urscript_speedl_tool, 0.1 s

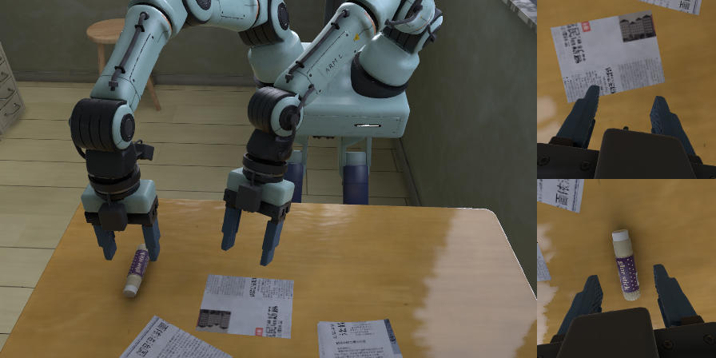R -216 549 486, 0 100 -8, -100 0 4, 60. L -32 553 492, -20 90 -39, -89 0 45, 60. Camera 609, 0 64 77, 100 0 0

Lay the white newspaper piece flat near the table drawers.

speedl(in_tool([0.000, 0.000, 0.000, 0.00, 0.00, 0.00]), a=5) # right
rq_move(92) # right
speedl(in_tool([0.067, -0.044, 0.109, 0.00, 0.25, -0.03]), a=5) # left
rq_move(92) # left
